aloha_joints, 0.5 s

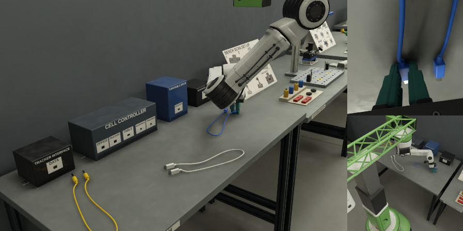R joints -52 47 104 104 -51 -70 16, 690 -184 16, 11 -33 -94, 95 31 0, 15. Torso joints 526. Base. Camera -104 1139 629, 62 -69 -38, -75 -65 -5
[-0.914, 0.817, 1.809, 1.819, -0.885, -1.229, 0.276, 0.16, 0.526, 0.000, 0.000, 0.000]

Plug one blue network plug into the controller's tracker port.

[-0.910, 0.831, 1.792, 1.850, -0.891, -1.262, 0.257, 0.08, 0.526, 0.000, 0.000, 0.000]
